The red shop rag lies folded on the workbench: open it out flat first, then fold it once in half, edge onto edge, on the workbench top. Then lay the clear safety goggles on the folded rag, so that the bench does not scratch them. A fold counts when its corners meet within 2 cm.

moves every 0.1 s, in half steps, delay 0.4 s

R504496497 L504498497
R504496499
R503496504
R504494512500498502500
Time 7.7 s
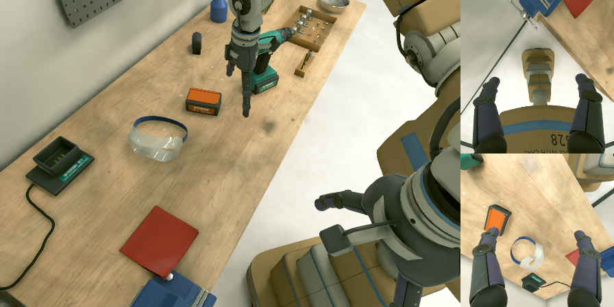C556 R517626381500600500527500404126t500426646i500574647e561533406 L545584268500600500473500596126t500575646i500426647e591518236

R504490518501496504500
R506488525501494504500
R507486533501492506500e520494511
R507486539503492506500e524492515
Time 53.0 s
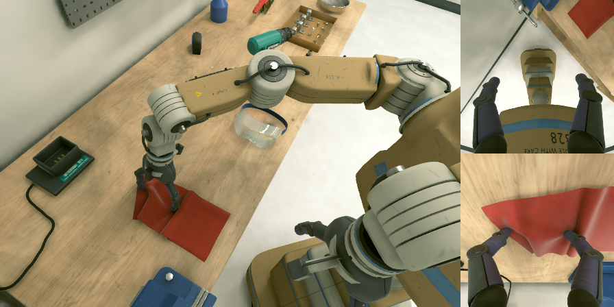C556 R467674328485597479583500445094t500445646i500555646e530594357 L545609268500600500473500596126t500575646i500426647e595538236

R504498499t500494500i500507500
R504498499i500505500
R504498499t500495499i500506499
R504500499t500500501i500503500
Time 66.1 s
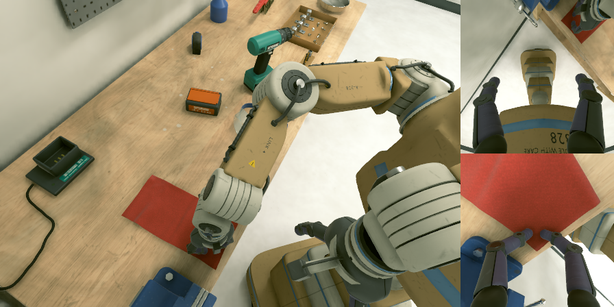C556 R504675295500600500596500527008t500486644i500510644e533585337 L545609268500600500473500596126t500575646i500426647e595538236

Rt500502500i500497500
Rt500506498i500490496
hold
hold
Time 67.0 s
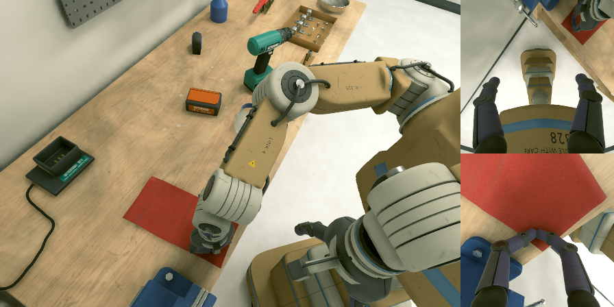C556 R505675295500600500596500527000t500491644i500504644e533585337 L545609268500600500473500596126t500575646i500426647e595538236

R512488500500492500500t500485500
R518492502500484500500
R514496502t500499500
hold
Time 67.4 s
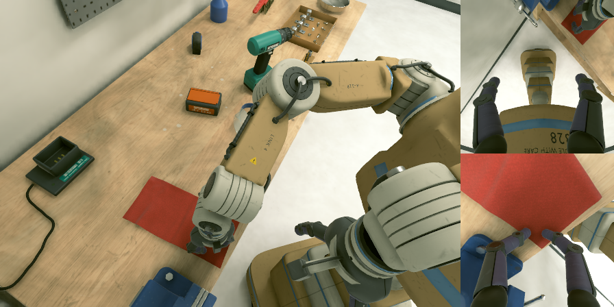C556 R505672296500600500596500527028t500476647i500520647e534584337 L545609268500600500473500596126t500575646i500426647e595538236

R504498499
hold
hold
hold
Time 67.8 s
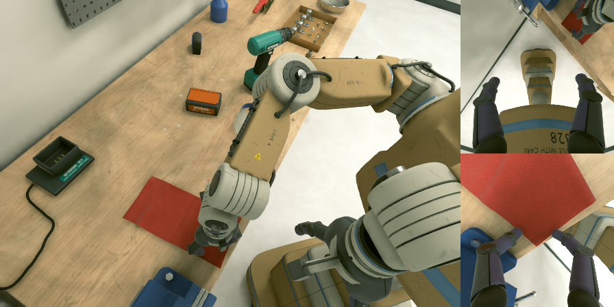C556 R507671296500600500594500534050t500466646i500533647e533582339 L545609268500600500473500596126t500575646i500426647e595538236

R504502499
R504506499500498502500
R502508500
R502508500
R502506500500500500500
R504504499
R504504499
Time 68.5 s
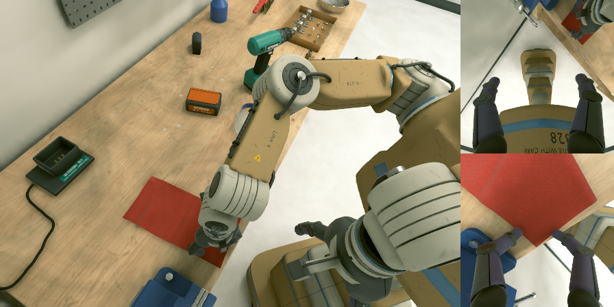C556 R507672295500600500594500535050t500466646i500533647e533583339 L545609268500600500473500596126t500575646i500426647e595538236

R504496499
hold
R502498500
hold
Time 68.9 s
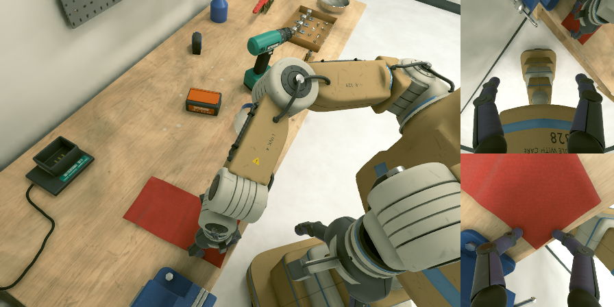C556 R507674295500600500594500535050t500466646i500533646e533584338 L545609268500600500473500596126t500575646i500426647e595538236

hold
hold
hold
hold
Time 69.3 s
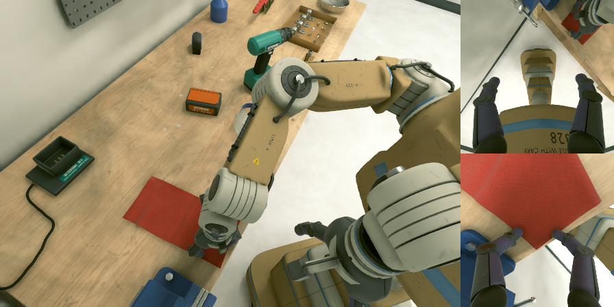C556 R507674295500600500594500535050t500466646i500533646e533584338 L545609268500600500473500596126t500575646i500426647e595538236

hold
R504500499
Rt500502500i500498501
Rt500504499i500495499
Rt500507498i500490498
Rt500510498i500486497
Rt500507499i500490498
R504500501t500504500i500496500
Ri500500501
Rt500501501
R504500499t500500501i500502501
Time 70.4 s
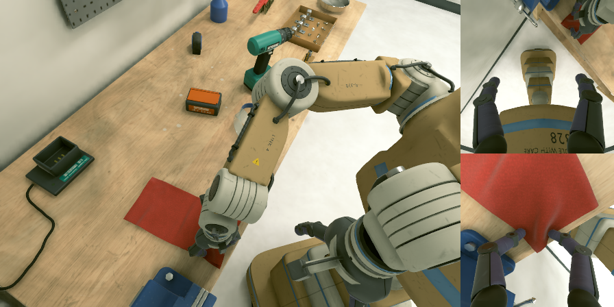C556 R507674295500600500594500535034t500473645i500524645e533584338 L545609268500600500473500596126t500575646i500426647e595538236

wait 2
Ri500502501
Rt500496501i500505502
Rt500494501i500507502
Rt500493501i500508501
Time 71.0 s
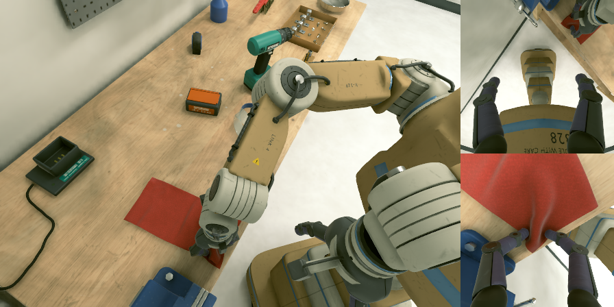C556 R507674295499600500594501535027t500477645i500521645e533584339 L545609268500600500473500596126t500575646i500426647e595538236

R502500502t500494501i500508501
Rt500495501i500508502
Rt500496501i500507502
Rt500499500i500503501
Rt500503500i500497500
Rt500507498i500491498
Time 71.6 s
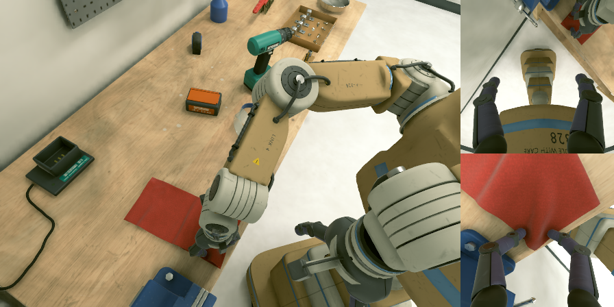C556 R507674295500600500594500535038t500472646i500526646e533584339 L545609268500600500473500596126t500575646i500426647e595538236

R504500501t500510498i500487497
hold
R504498499i500495500
Rt500501500i500500501
Rt500500501
Ri500502501
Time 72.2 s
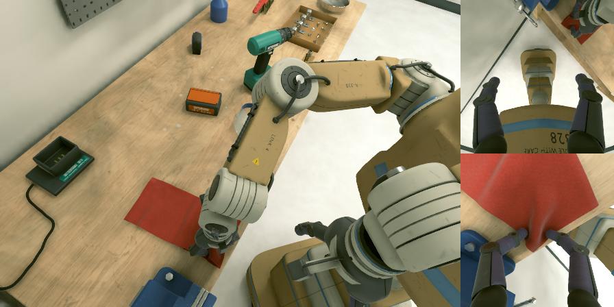C556 R507674296500600500594500535027t500477645i500520645e533584339 L545609268500600500473500596126t500575646i500426647e595539236

Ri500502501
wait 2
Ri500502501
Rt500501500i500500501
Rt500504499i500495498
Rt500507498i500490496
Rt500507498i500490496
Rt500505499i500493498
Rt500503500i500496500
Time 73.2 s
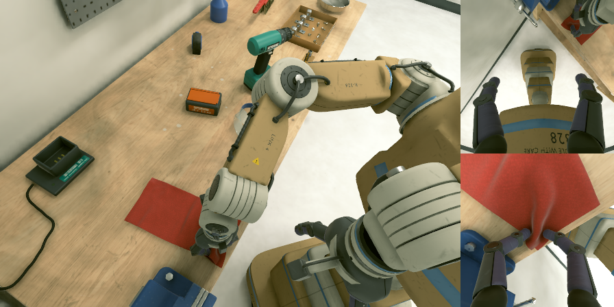C556 R507674296500600500594500535021t500480645i500518646e533584339 L545609268500600500473500596126t500575646i500426647e595538236

Rt500503500i500497500
R504498499t500503500i500497500
R502500500t500504499i500496499
Rt500504499
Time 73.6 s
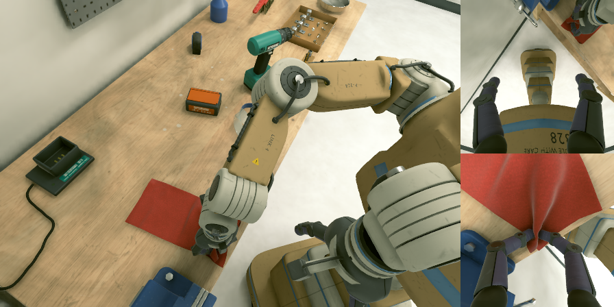C556 R507675296500600500594500535004t500488643i500508642e533584339 L545609268500600500473500596126t500575646i500426647e595538236

Rt500504499i500495499
hold
Rt500504499
Rt500505499i500494498
hold
Rt500505498i500493498
Rt500505498
Rt500506498
hold
Ri500492497
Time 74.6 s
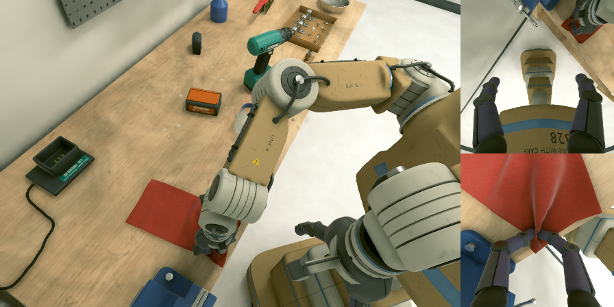C556 R507674295500600500594500535000t500490645i500507644e533584338 L545609268500600500473500596126t500575646i500426647e595538236

hold
R502496500
R503494504
R503490506500498500500
R503480510500496500500
R502470514500494500500
R500466516500494500500
R500470514502496498500
R499476510502496498500
